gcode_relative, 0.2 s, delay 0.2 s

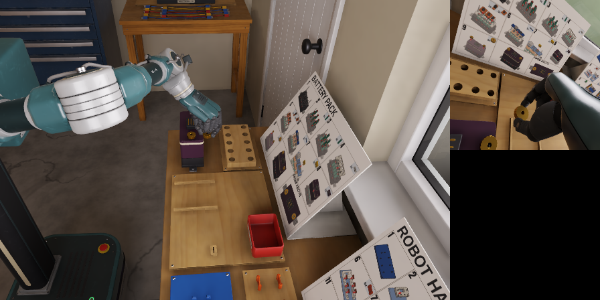R 572 28 153, 1 0 -100, 94 -35 0, 10, tips 15 30 124, 15 64 125, 7 45 63, -10 43 56, -22 42 51. Camera 563 -749 758, 6 75 -65, 100 -6 2

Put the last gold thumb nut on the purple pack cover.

G91 G1 X-7.7 Y26.8 Z0.4 A-0.1 B0.0 C5.0 S0.0
